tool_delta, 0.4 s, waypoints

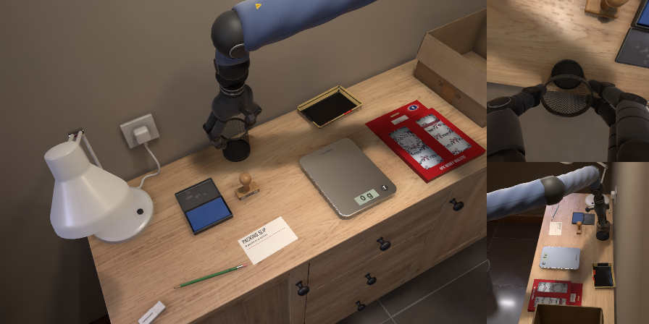R -100 789 764, -10 98 15, -84 0 -54, 71, tips 0 -50 176, 15 44 178, -15 42 178. Camera 872, -7 77 64, 100 9 0

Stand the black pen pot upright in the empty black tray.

R491465451500500499486t500513499i500488499m500491499
